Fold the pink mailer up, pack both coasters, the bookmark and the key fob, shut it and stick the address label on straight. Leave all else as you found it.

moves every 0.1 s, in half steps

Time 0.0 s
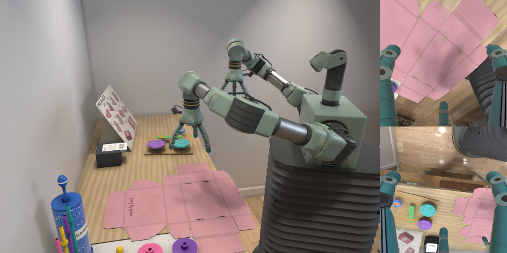C522 R554597579500600500479500402142t500418647i571541647m429541647e593565630 L502618498500600500521500598142t500582647i571459647m429459647e541567439

R502498499 L502498499
B500500505
B501502518
B501503534
B501504549
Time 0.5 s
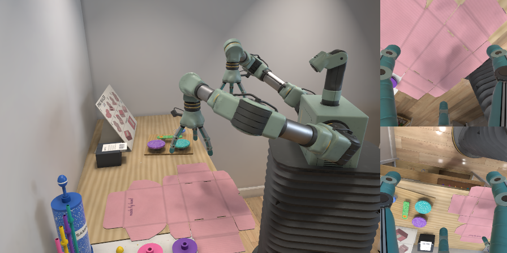C522 R549597572500600499486499401142t500418647i571541647m429541647e587565627 L503618488500600500514500599142t500582647i571459647m429459647e544567434

B501505561
B502506567
B502506568
B502506564
B501505555
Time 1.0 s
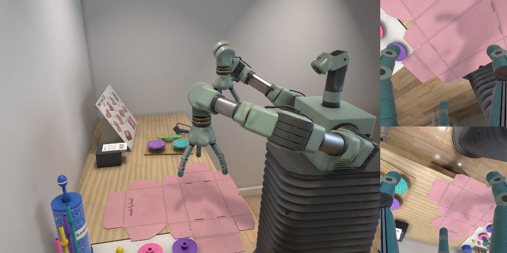C522 R535597544501600500510500400142t500418647i571541647m429541647e560565607 L511618452500600500490500600142t500582647i571459647m429459647e563567410

B501504542
B501502526
hold
hold
hold
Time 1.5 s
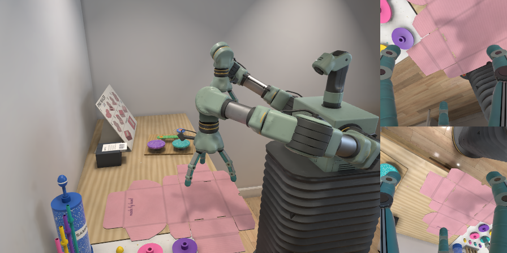C522 R533597537501600500516500401142t500418647i571541647m429541647e551565599 L514618443500600500484500599142t500582647i571459647m429459647e571567402

hold
hold
hold
hold
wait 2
R502490501e499494498 L502490501e497494503
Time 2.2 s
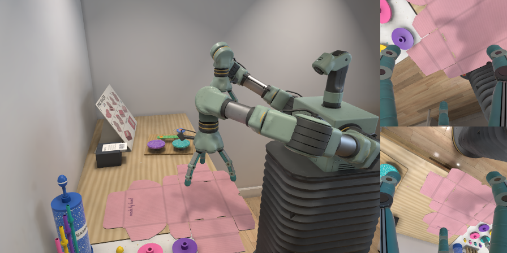C522 R533597537501600500516500401142t500418647i571541647m429541647e551565599 L514618443500600500484500599142t500582647i571459647m429459647e571567402

R502474499e499478498 L502474499e497480503
R502456499e499460498 L502456499e497462505
R504444499e499450496 L504444501e497452505
R504444501e499448498 L504442501e497450505
R502452501e496454499 L504452501e495454503
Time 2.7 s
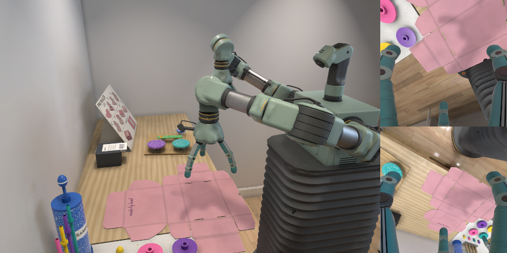C522 R533590537501600500516500401142t500418647i571541647m429541647e552557599 L514611443500600500484500599142t500582647i571459647m429459647e572559403

R502468501e494468498 L502468501e495470503
hold
hold
L502498499
hold
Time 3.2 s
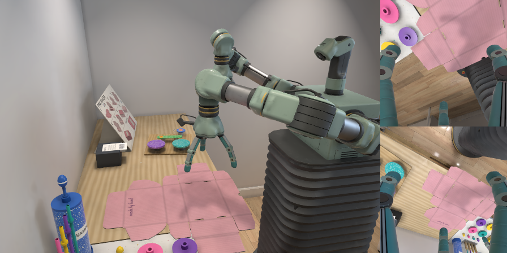C522 R533585537501600500516500401142t500418647i571541647m429541647e551553599 L514606443500600500484500599142t500582647i571459647m429459647e571555402

hold
hold
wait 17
R502502499500496500500t500501500i499500500m501500500 L503500497500498500500t500499500i499500500m501500500
R501520498498478499500t500509500i492496500m508496500 L506516485504486501500t500491500i492505500m508505500
R499544498494456500500t500512500i490494500m510494500 L510534472508472500500t500488500i490506500m510506500
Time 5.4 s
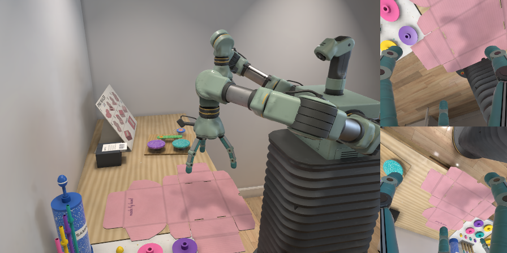C522 R533586537501600499520499402142t500421647i568540647m432540647e551553599 L514606442500600500482500598142t500579647i569460647m431460647e572556401

R499562498492436500500t500511500i491494500m509494500 L514554456512458501500t500489500i490506500m510506500
R499570498489428501500t500508499i491495499m509495499 L516564448516450500500t500492500i491505500m509505500
R499572498489424503500t500506500i491495500m509495500 L517570443517444498500t500494500i490506500m510506500
R501574498489422503500t500505500i491495500m509495500 L518572441519442497500t500495500i490506500m510506500
R499576498490422506500t500506500i490494500m510494500 L519574439518442494500t500495500i490505500m510505500
